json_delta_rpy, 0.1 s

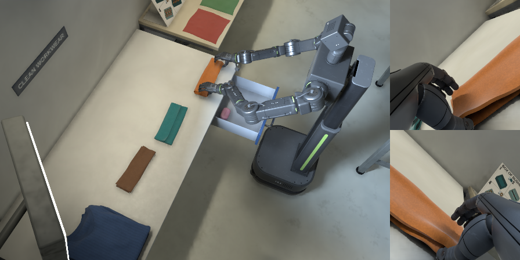R 658 -119 834, 40 0 -91, 91 1 40, 48, tips 13 9 105, 18 69 105, 3 69 105, -10 70 103, -23 72 91. L 660 116 833, 41 0 -91, -91 0 -41, 48, tips 13 -9 105, 18 -70 105, 3 -69 105, -11 -70 102, -23 -72 92. Base. Camera 262 1352 2641, 17 -46 -87, -92 -39 3

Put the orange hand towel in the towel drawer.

{"right": {"position": {"x": -1.9, "y": 0.1, "z": 3.1}}, "left": {"position": {"x": -2.2, "y": 0.1, "z": 2.9}, "rotation": {"roll": 0.0, "pitch": 0.6, "yaw": 0.0}, "grip": 0.61}}
